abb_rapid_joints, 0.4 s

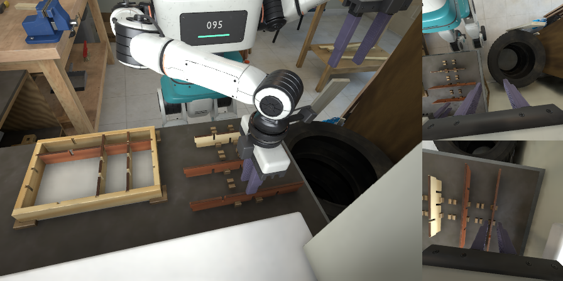R joints 104 0 -102 46 -71 91 -43, 579 -22 106, 0 0 -100, 100 -3 0, 25. L joints 141 48 -108 93 -56 109 -134, 403 271 298, 1 0 -100, -1 100 0, 63. Torso joints 256. Base. Camera 823 -205 576, -63 21 -75, 26 96 5
T_ROB_R: MoveAbsJ [104.2,-0.5,-102.5,45.7,-71.4,91.1,-43.4], vmax, fine, tool0;
T_ROB_R: g_MoveTo 25.3;
T_ROB_L: MoveAbsJ [140.7,48.3,-107.6,93.0,-55.7,109.0,-134.2], vmax, fine, tool0;
T_ROB_L: g_MoveTo 62.9;
Set_torso [255.9];
Set_base [0.0,0.0,0.0];

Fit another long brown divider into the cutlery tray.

T_ROB_R: MoveAbsJ [100.7,0.6,-103.9,48.8,-73.3,86.8,-41.6], vmax, fine, tool0;
Set_base [-0.1,0.0,0.0];
